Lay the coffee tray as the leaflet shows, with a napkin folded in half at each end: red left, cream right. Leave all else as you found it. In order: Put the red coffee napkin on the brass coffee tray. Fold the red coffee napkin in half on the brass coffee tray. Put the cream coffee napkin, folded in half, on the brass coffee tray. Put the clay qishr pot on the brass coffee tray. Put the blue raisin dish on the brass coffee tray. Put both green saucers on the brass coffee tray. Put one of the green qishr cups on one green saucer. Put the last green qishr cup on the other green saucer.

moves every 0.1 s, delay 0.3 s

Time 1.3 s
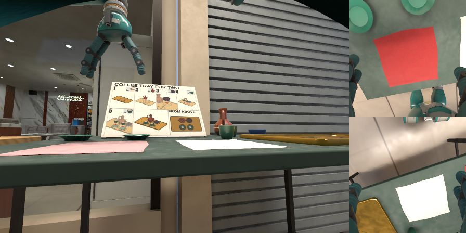C495 R539452289500600500400500509126t500425646i512574647m488574647e604430282 L460459341500600500600500491126t500575645i512426647m488426647e406435302 E505495

hold
R500499500 L500498500
R500495499e500495499 L500495500e500495499
R500489499e500489497 L500490499e500489498
R500485499e500485496 L500485499e501485497
R500482500e499482496 L500482499e502482497
R500478500e499479496 L500478500e502479497
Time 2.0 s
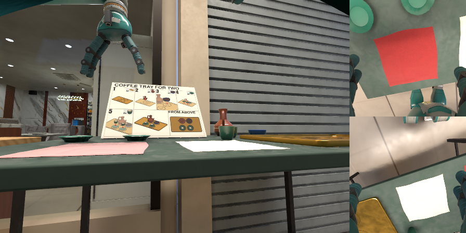C495 R540452289500600500400500509126t500425646i512574647m488574647e604431281 L460459341500600500600500491126t500575645i512426647m488426647e406436302 E505495

R500475500501500500500e498477495 L500474500501500500500e503477497
R500476500e498478495 L500475500e503478497
R500479500e499480496 L500479500e502480497
R500481500e499480496 L500481500e502480497
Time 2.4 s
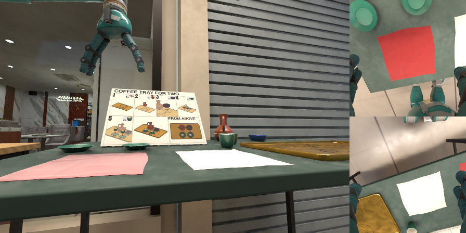C495 R540451289500600500400500509126t500425646i512574647m488574647e604431279 L460457341500600500600500491126t500575645i512426647m488426647e407435301 E505495

R500482500e500481496 L500481500e502481497
R500482499e499482497 L500482500e502482498
R500480499e499481497 L500480500e502481498
R500480500e499479496 L500480500e502480497
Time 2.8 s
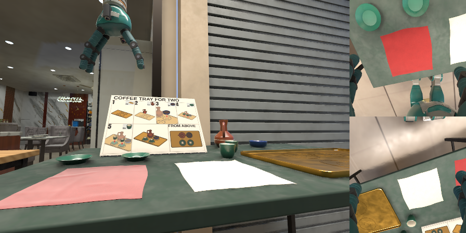C495 R539449288500600501400500509126t500425646i512574647m488574647e603429277 L459456340500600501600500491126t500575645i512426647m488426647e408434299 E505495

R500481500e500480496 L500481500e501480497
R500480500e499480496 L500479499e501480497
R500479500e499479496 L500479499e502480497
R500481500e499480496 L500481500e501480497
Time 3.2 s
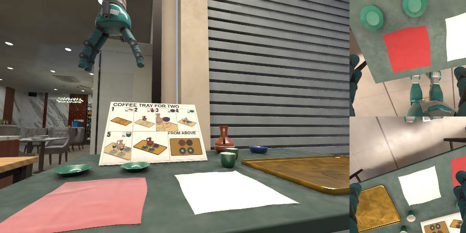C495 R539449287500600501400500509126t500425646i512574647m488574647e603429275 L459455339500600501600500491126t500575645i512426647m488426647e409434297 E505495

R500480499501500500500e499479496 L500479500501500500500e502479497
R500478499e499478496 L500477499e502479496
R500478499e499478495 L500477499e503478496
R500479499e499478495 L500478500e503478496
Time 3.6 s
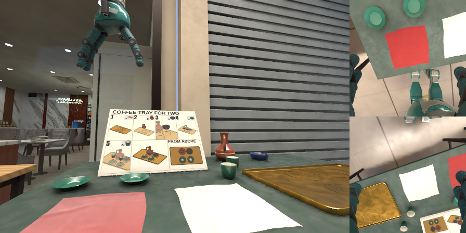C495 R539449286500600501400500509126t500425646i512574647m488574647e602429272 L459456338500600501600500491126t500575645i512426647m488426647e410434294 E505495

R500478499e498478494 L500478500e503478495
R500478500501500500500e498478494 L500479499e503478494
R500479500e498479493 L500479499e504478494
R500479499e498478492 L500479500501500500500e505477492
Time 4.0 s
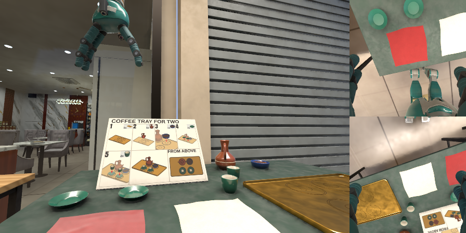C495 R539450284500600501400500509126t500425646i512574647m488574647e602430268 L459456336500600502600500491126t500575645i512426647m488426647e411435291 E505495

R500480500e498479491 L500480500e506478491
R500482501e498479488 L500483501500500500500e508478490
R500487502499500500500e498481487 L500488501499500500500e509481490
R500493503e498487489 L500495502e510488492
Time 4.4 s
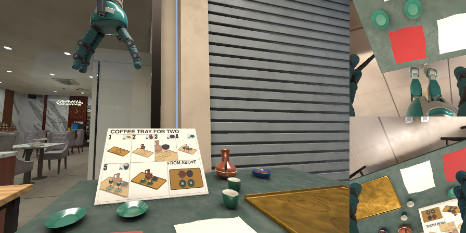C495 R539453282500600502400500509126t500425646i512574647m488574647e601433264 L459459335500600502600500491126t500575645i512426647m488426647e413437287 E505495

R500498503499500500500e498494494 L500500503499500500500
R500501503499500500500 L501503503499500500500
L500506503
hold
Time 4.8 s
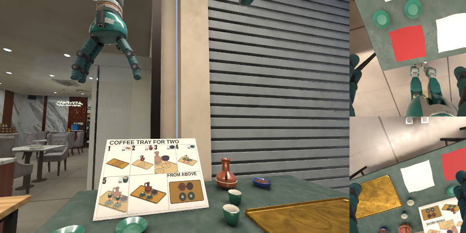C495 R539459282500600501400500509126t500425646i512574647m488574647e600437258 L459466334500600501600500491126t500575645i512426647m488426647e417441282 E505495

hold
hold
E500525
hold
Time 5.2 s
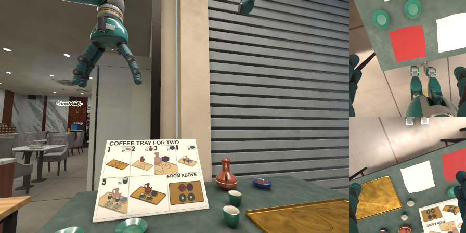C495 R539460283500600500400500509126t500425646i512574647m488574647e600437257 L459468335500600500600500491126t500575645i512426647m488426647e418442282 E505495

hold
hold
hold
hold
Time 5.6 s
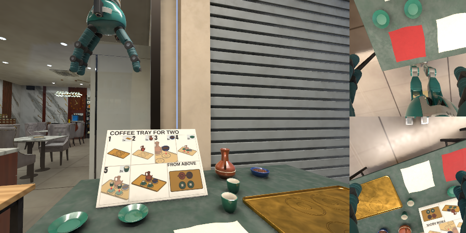C499 R539459283500600500400500509126t500425646i512574647m488574647e600435257 L459466335500600500600500491126t500575645i512426647m488426647e418440282 E505499

E497505
E484524
E464554
E445583
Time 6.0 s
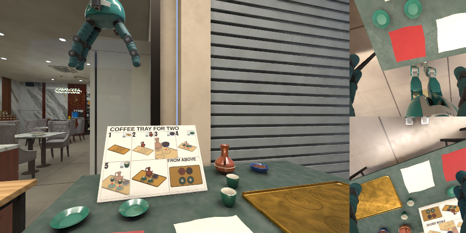C500 R539458283500600500400500509126t500425646i512574647m488574647e600435257 L459465335500600500600500491126t500575645i512426647m488426647e418440282 E505500

E435597
E440591
E457564
hold
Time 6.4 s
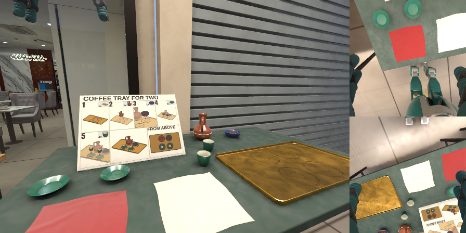C514 R529452288500600500400500493126t500425646i512574647m488574647e593429272 L442460326500600500600500507126t500575645i512426647m488426647e410434267 E496514

hold
hold
hold
hold
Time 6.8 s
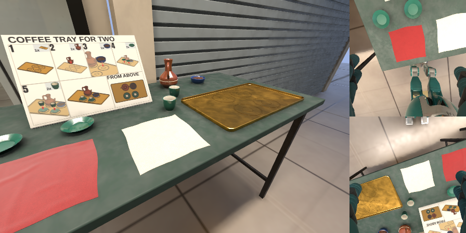C530 R518446293500600500403500475126t500425646i512574647m488574647e583423290 L425453316500600500597500525126t500575645i512426647m488426647e404427252 E485530

hold
R496505499t500501500i500499500m500499500e500498499 L500504500t500499500i500501500m500501500
R490512499500499500500t500503500i500497500m500497500e499495497 L500510500500499500500t500497500i500503500m500503500
R483521499500498500500t500506503i500495502m500495502e496494498 L499520500t500494503i500505502m500505502e492501494
R477528498500498500500t500503500i500498500m500498500e491498501 L498526500500498500500t500497500i500503500m500503500e489499491
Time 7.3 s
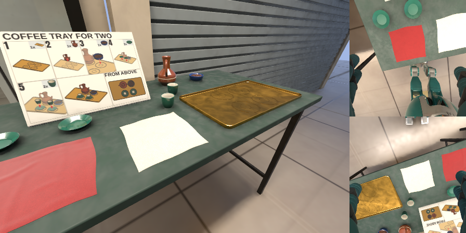C530 R517446293500600500403500475126t500425646i512574647m488574647e583423290 L424453315500600500597500526126t500575645i512426647m488426647e404427251 E485530

R474534498500498500500t500505501i500497501m500497501e485506508 L498532499500497500500t500495501i500504501m500504501e488506494
R472533498500497501500t500514503i500489503m500489503e481510510 L500531500500497500500t500486503i500511503m500511503e488510496
R472534498500497501500t500502499i500498499m500498499e480511511 L500531500500498499500t500498499i500503499m500503499
R473537497500497500500t500500498i500499498m500499498e478514511 L500535499500498499500t500500498
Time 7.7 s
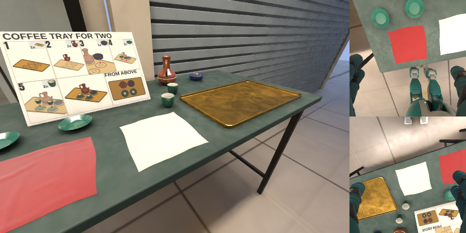C530 R509457293501600500404501472123t500430647i512570648m488570648e580421290 L424463315500600500596501528123t500570647i512430648m488430648e401428249 E485530

R472535497t500496497i500502497m500502497e477513509 L500532499500497500500t500503497i500498498m500498498
R471534496500498501500t500500499i500499499m500499499 L501532500500497500500t500500499i500502499m500502499
R472537498500497501500t500503500i500496500m500496500 L500537500500498500500t500497500
R471534499500497501500t500505500i500495500m500495500 L500533500501498500500t500495500i500504500m500504500
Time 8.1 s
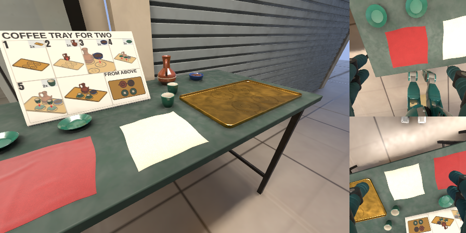C530 R496472292501600500405501468113t500435646i512565647m488565647e571426295 L424477315500600500595500532113t500566646i512435647m488435647e396433248 E485530

R471535498500497500500i500495500m500495500 L500532500500497500500i500504500m500504500
R472537497t500507500i500495500m500495500 L499533500500497500500i500504500m500504500
R472537496501498501500t500501500i500495500m500495500e473516503 L499533500500497500500t500498500i500504500m500504500
R472535496500497501500t500505500i500495500m500495500e473515501 L498533500500497500500t500494500i500504500m500504500
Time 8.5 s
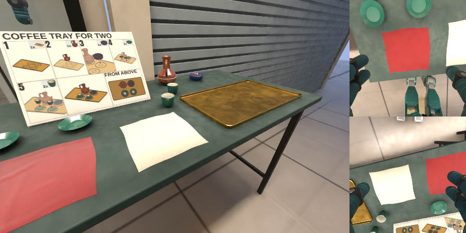C530 R483488291500600499407500464107t500438646i512561647m488561647e559433299 L424493315500600500593500536107t500562646i512439647m488439647e392439248 E485530

R472535497500497500500t500506500i500495500m500495500 L499533500500498500500t500492500i500504500m500504500
R472535498500497501500t500506499i500495500m500495500 L499532501501498500500t500494500i500504500m500504500
R472537498500497501500t500506499i500495500m500495500 L499534500500497500500t500494500i500504500m500504500
R472537498501497500500i500495500m500495500 L500534499500497500500i500504500m500504500
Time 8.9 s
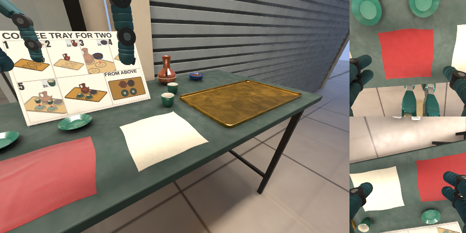C530 R471504289500600499408500460096t500442646i512556647m488556647e546440300 L424507315500600499592501540097t500557646i512443647m488443647e391446248 E485530

R472537497501498501500t500501500i500495500m500495500 L501534500t500494500i500504500m500504500
R472537496500498501500t500504500i500495500m500495500 L500535500500498500500t500497500i500508500m500508500e501513503
R471535496500497501500t500502500i500495500m500495500 L499535499500497500500t500494500i500504500m500504500
R472534497501497500500t500506500i500495500m500495500e471520485 L499532499501497500500t500497500i500505500m500505500
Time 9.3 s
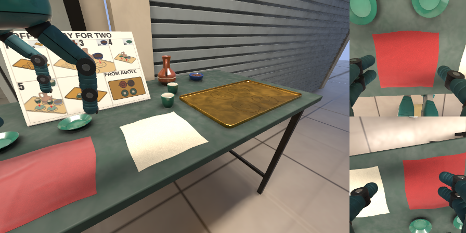C530 R458521288501600500410500456084t500449645i512550647m488550647e533451299 L423522315500600499590501543086t500551646i512448647m488448647e390453249 E485530

R473533497501497500500t500502500i500495500m500495500e472520484 L499531499500497500500t500494500i500505500m500505500
R476531497500498501500t500503500i500495500m500495500e476521484 L499528499500498500500t500497500
R482524498500499501500t500502500i500496500m500496500 L500522499500499500500t500500499i500505500m500505500
R488514499501499501500t500503500 L501512500501499500500t500499500i500504500m500504500
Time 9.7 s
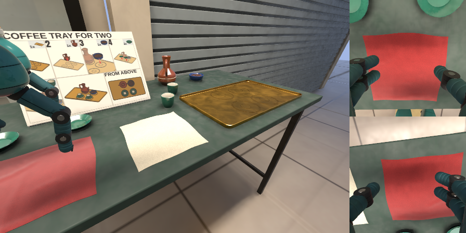C530 R446536287501600500412501453075t500453645i512545647m488545647e520461293 L423537315500600500588500547075t500546646i512453647m488453647e390459251 E485530

R494507499t500505500 L501507500t500495500i500504500m500504500
Rt500506500i500495500m500495500 L500502499t500486499i500509499m500509499
R500500501t500503500i500499500m500499500 Lt500498500i500502500m500502500
Li500499500m500499500
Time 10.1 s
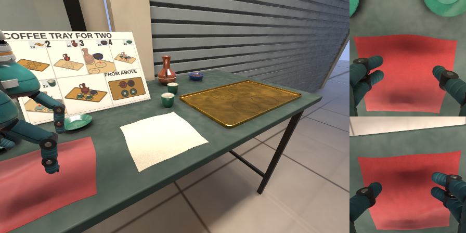C530 R439546286500600500413500451068t500455645i512541647m488541647e511469287 L423546314500600500587500549068t500544646i512459647m488459647e391464251 E485530

Ri500502500m500502500 Lt500506500 E501500
E514502
E542507
E575512
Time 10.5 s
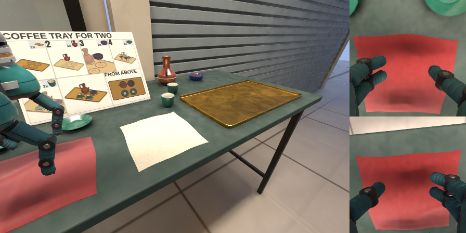C530 R438546286500600500413500451062t500459645i512539647m488539647e511469287 L423546314500600500587500549060t500539646i512462647m488462647e390465251 E485530

E601517
E611518
E601516
E573512
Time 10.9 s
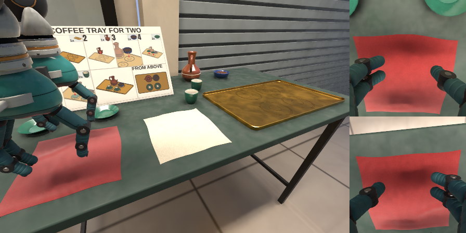C532 R452545298500600500405500470063t500459645i512540647m488540647e523469284 L442545328500600500595500530063t500541645i512460647m488460647e398464273 E497532

hold
hold
hold
hold
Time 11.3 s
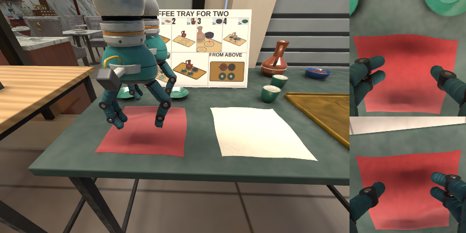C536 R483544312500600500401500510063t500459645i512540647m488540647e543467270 L487544343500600500599500489063t500541645i512460647m488460647e424462311 E520536

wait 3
R500503500 L500502501
R500507500 L500506501
R500513500 L500512500
R500517500499500500500 L501516501
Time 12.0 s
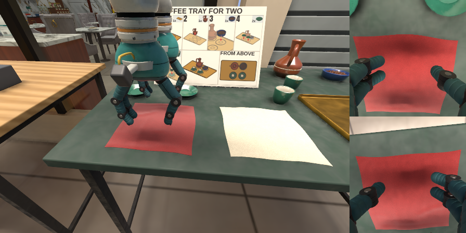C536 R486543312500600500401500514063t500459645i512540647m488540647e545467269 L491544344500600500599500486063t500541645i512460647m488460647e427462313 E522536

R500519500 L501517501500499500500
R500518501 L501517501
R501515501 L500515500
R501511500 L500512500
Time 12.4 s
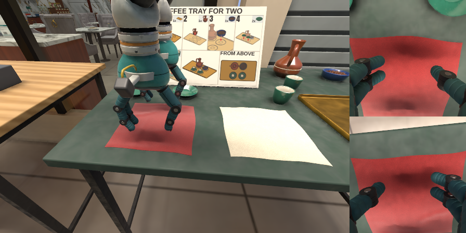C536 R486549312500600500401500514063t500459645i512540647m488540647e544470269 L491548344500600500599500486063t500541645i512460647m488460647e428465313 E522536

R500508499 L500508500
R499506499 L499506500
L499504500
R500503499
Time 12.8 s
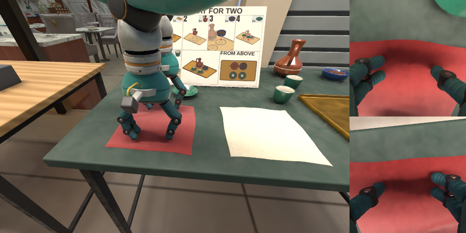C536 R487555313500600499401500514063t500459645i512540647m488540647e543475268 L492555344500600500599500487063t500541645i512460647m488460647e430469313 E522536

hold
hold
Rt500504500i500497500m500497500 Lt500497500i500502500m500502500
Rt500511499i500492500m500492500 Lt500490499i500507499m500507499
